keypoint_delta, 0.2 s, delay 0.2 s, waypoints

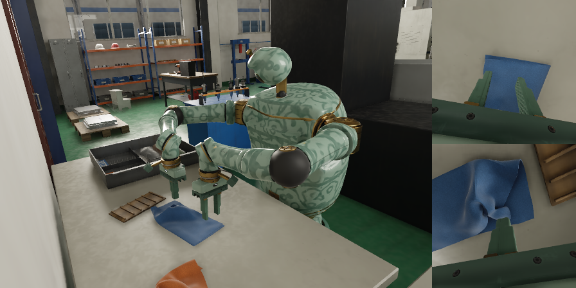R -186 512 939, -1 100 0, -62 0 78, 0. L -50 510 803, -4 100 -5, -74 -6 -67, 40. Base. Camera 570, -2 32 95, 100 7 0

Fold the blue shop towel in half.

R506528506505501496500501503 L487531500505502506503498508 B500500500
